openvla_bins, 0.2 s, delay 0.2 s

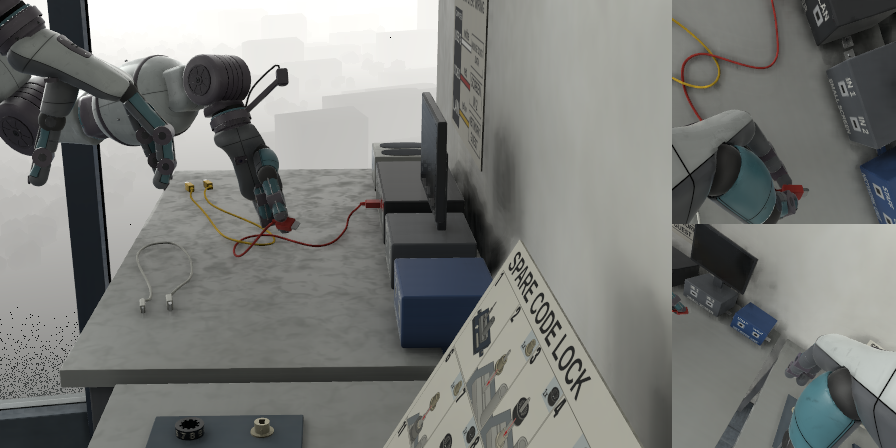R -273 -62 1130, 1 95 31, 100 -2 2, 119, tips 21 -14 152, 30 130 154, 6 130 155. L -86 -8 1493, 32 68 -66, -11 -67 -74, 0, tips 23 -45 153, 25 -70 154, 9 -56 78. Base. Camera 556, -1 -95 -31

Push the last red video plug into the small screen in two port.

128 128 128 128 128 128 255 128 128 128 128 128 128 128 128 128 137 132 134 110 106 128 1 128 128 128 128 128 128 128 128 128 128 128 128
